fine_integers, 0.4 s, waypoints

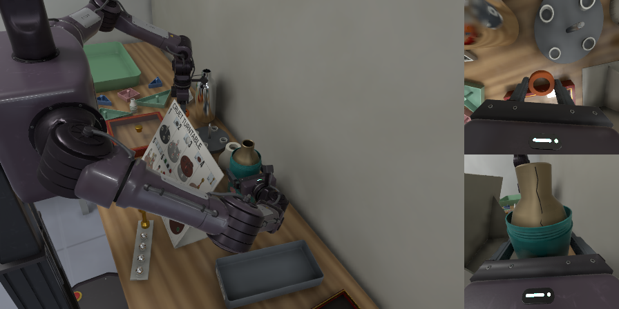R 562 8 923, 8 98 -17, 100 -8 0, 103. L 510 444 894, 0 0 -100, -34 -94 0, 52. Base. Camera 81 -700 1697, 40 66 -64, 89 -46 8
56173,760,92259,-13960,-12875,-11799,10325,51045,44388,89408,30901,-5451,-50,5235,0,0,0

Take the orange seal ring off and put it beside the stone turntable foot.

56168,751,92253,-14038,-12901,-11705,9331,50790,47348,82041,30426,-7884,-39,4261,39,-31,4
